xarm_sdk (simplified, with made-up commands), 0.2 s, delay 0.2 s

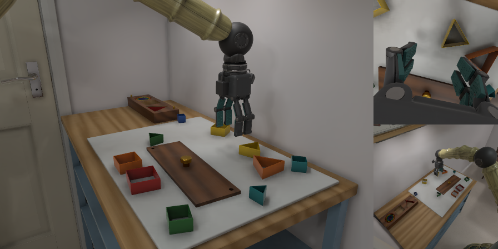R 671 -746 96, 0 0 -100, -55 -84 0, 79. Base. Camera -43 -1012 358, 82 48 -32, 50 -87 -2
arm.set_servo_cartesian([670.9, -745.8, 96.3, -180.0, -0.2, -33.4])
arm.set_gripper_position(597)
base.move(0.0, 0.0, 0.0)

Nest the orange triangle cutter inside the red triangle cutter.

arm.set_servo_cartesian([627.8, -832.3, 90.0, -180.1, -0.1, -27.9])
base.move(-0.1, 0.0, 0.0)
